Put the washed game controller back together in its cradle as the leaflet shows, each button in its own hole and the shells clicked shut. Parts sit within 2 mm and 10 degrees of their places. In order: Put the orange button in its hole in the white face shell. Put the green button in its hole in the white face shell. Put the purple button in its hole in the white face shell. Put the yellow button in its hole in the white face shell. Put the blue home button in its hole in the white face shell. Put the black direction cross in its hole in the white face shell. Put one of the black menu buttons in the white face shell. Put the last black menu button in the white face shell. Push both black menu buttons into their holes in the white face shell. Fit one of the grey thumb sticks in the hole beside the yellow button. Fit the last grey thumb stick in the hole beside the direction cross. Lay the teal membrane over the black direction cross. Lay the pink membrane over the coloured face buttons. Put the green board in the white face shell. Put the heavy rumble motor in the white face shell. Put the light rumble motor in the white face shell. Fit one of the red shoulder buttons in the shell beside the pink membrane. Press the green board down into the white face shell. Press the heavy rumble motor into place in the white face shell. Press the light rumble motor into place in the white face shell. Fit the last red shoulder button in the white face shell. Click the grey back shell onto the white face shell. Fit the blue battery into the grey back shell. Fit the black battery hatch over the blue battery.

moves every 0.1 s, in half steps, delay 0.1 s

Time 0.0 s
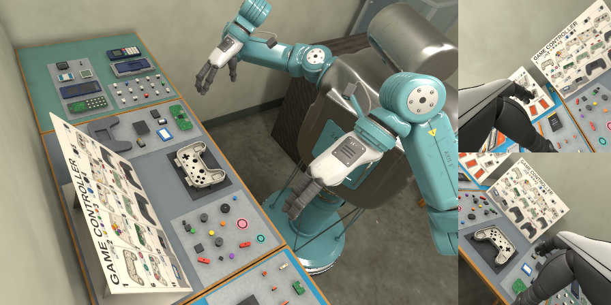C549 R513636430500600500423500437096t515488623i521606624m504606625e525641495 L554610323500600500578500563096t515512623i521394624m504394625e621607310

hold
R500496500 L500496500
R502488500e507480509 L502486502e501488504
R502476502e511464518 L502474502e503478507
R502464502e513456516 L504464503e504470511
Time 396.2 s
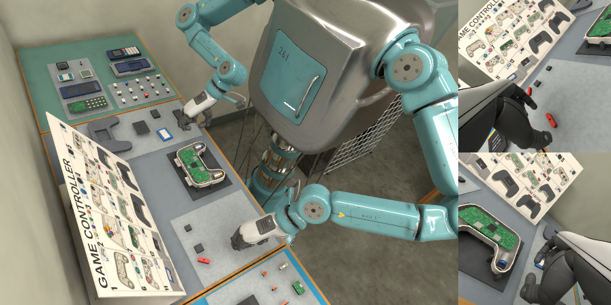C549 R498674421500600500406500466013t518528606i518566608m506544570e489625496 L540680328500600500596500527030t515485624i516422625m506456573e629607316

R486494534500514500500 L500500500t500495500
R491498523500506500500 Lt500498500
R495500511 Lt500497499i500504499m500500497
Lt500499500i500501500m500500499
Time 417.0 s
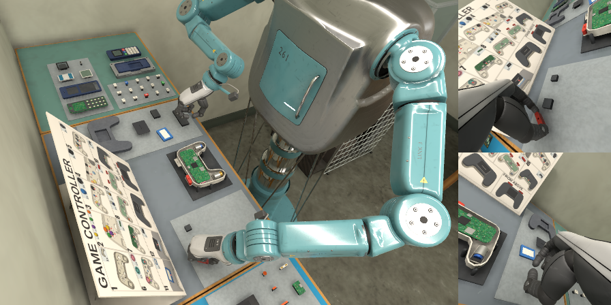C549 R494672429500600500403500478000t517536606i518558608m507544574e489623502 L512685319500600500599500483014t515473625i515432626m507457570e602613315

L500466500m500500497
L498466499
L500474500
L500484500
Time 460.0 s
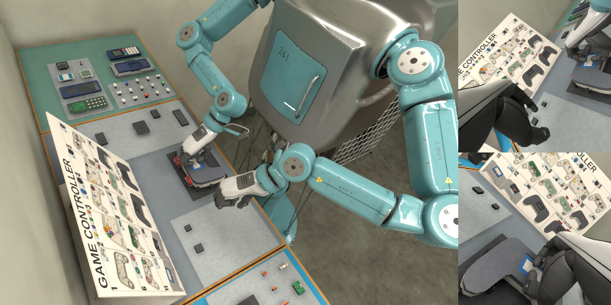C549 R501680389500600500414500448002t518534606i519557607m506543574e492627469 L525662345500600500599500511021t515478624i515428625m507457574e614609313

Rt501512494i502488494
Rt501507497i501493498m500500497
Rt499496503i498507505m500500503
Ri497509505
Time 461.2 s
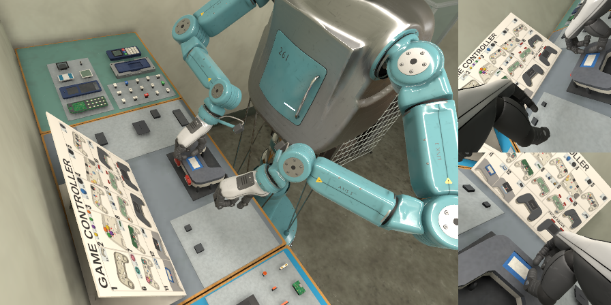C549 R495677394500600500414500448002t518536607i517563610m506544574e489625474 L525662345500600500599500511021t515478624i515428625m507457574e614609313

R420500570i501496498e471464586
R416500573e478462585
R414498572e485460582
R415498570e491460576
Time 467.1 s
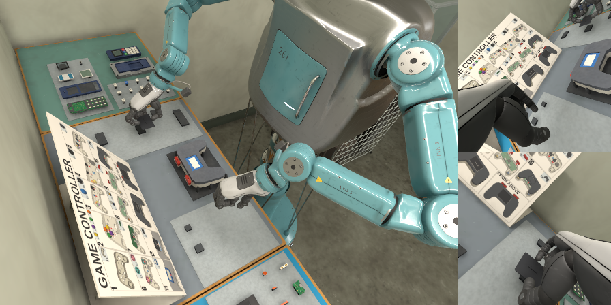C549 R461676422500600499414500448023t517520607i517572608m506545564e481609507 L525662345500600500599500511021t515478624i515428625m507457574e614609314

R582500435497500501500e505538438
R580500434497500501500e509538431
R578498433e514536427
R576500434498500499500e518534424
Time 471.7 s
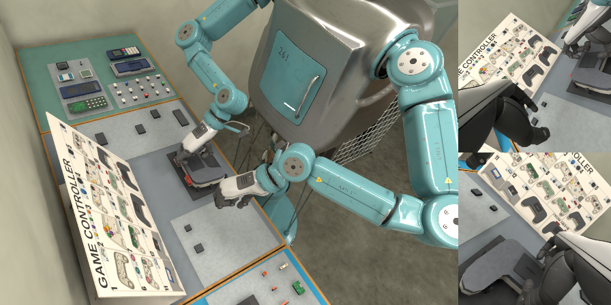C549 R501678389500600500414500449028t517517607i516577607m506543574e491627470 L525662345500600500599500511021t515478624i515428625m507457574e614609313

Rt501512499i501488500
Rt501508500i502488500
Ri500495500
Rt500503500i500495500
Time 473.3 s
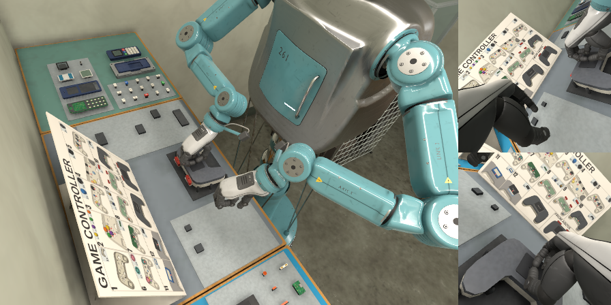C549 R501680389500600499414499449000t518538604i519554605m506543572e492628469 L525662345500600500599500511021t515478624i515428625m507457574e614609313

R499508502i498506504
R499510502i498506504
R498512503t500497503i498507504
Rt500496503
Ri498507504
Ri498507504
R498514503503502499500t500495503
Ri498507505
hold
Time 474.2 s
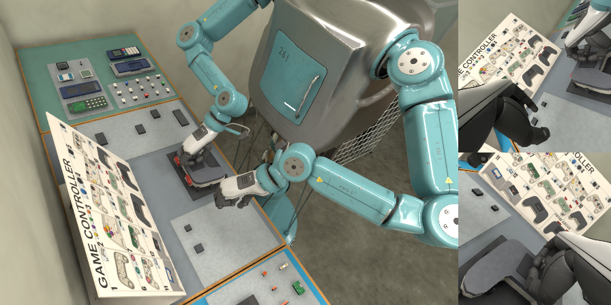C549 R501680389500600499414499449000t517538606i519557607m506543574e492628469 L525662345499600500599501511021t515478624i515428625m507457574e614609313

R498504503t500495503i498508505e497494498
R500484504503500499500e490488497
R494462517503492499500t500496502
R483444539500480500500t500501499i500499500
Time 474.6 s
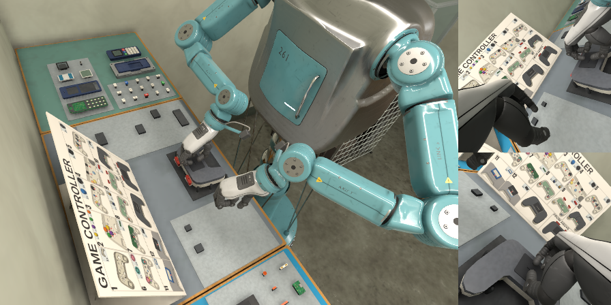C549 R501677389500600500414500448005t517533608i517563611m506543574e491627469 L525662345500600500599500511021t515478624i515428625m507457574e614609313

R474450569500470500500t500503498i501495497
R470474592500464500500i501494496
R468492602501462498500e470444634
R467498604501462498500e482434637
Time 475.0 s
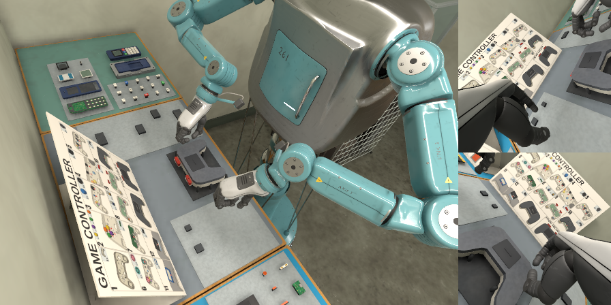C549 R495669405500600500429499430001t517536607i518559608m506543574e483619487 L525662345499600500599500511021t515478624i515428625m507457574e614609313

R468498598500464500500e497430627
R472498588500468500500e511436612
R477498568501476498500
R484500546501488498500
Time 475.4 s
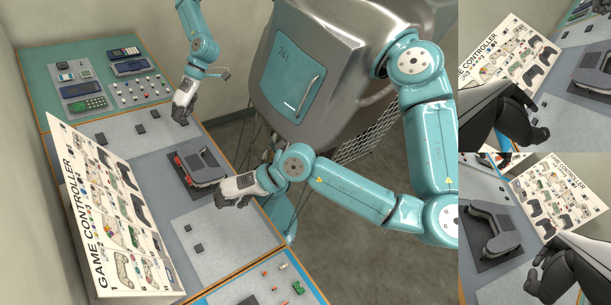C549 R489668426499600500448499414000t517536607i518558608m506543574e482605514 L525662345499600500599501511021t515478624i515428625m507457574e614609313

R489500526500496500500
hold
hold
R500502500
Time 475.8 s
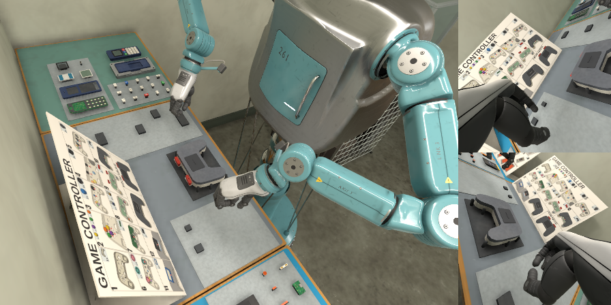C549 R487668430500600500452499412000t517536607i518558608m506543574e484600521 L525662345500600500599500511021t515478624i515428625m507457574e614609313

hold
R500496504500502500500t500493500i499507500
R499488509500506500500t500487500i499512500
R499482513500510500500t499483501i498517500
R498478515500514500500t498485504i498517505
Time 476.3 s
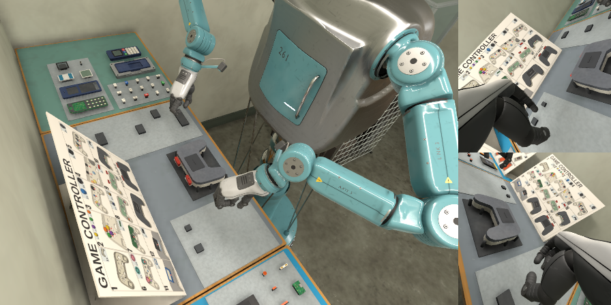C549 R487667432500600500449499414013t517527607i517567608m506543574e485600522 L525662345500600500599500511021t515478624i515428625m507457574e614609313

R497478517501514498500t497485511i498517513
R497478517501514498500t499485515i499514516
R497478517500512500500t503480513i500515511
R499480513500510500500t501482506i500513504
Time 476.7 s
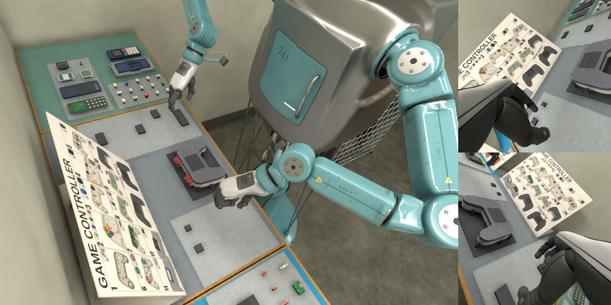C549 R486662435500600500440500420045t515507621i515590623m506543574e486598525 L525662345500600500599500511021t515478624i515428625m507457574e614609313

R498486508500506500500t501486501i500511500
R498494503t498493499i500508498
Rt499495499
hold
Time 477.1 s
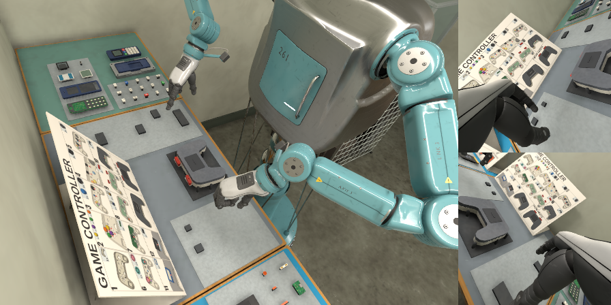C549 R486660437500600500437500422068t516490624i515603625m506543574e486596527 L525662345500600500599500511021t515478624i515428625m507457574e614609313

hold
hold
hold
hold
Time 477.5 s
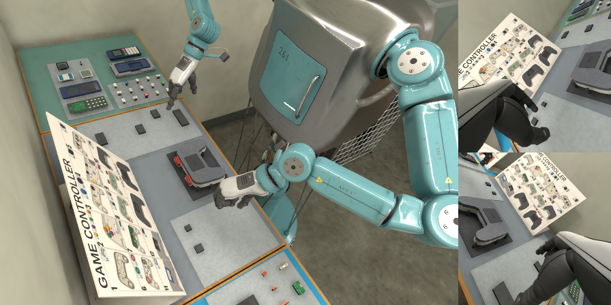C549 R486660437500600500438500422070t515488623i515602625m506543574e486596527 L525662345500600500599500511021t515478624i515428625m507457574e614609313

hold
hold
hold
hold
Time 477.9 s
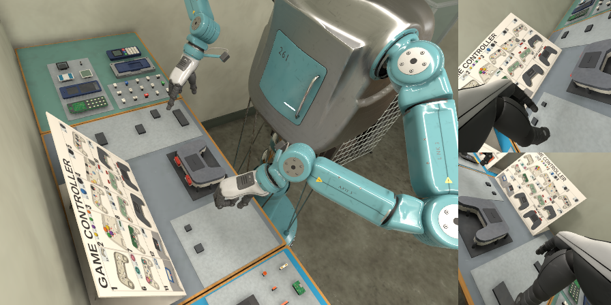C549 R486660437500600500438500422070t515488623i515602625m506543574e486596527 L525662345500600500599500511021t515478624i515428625m507457574e614609313

done
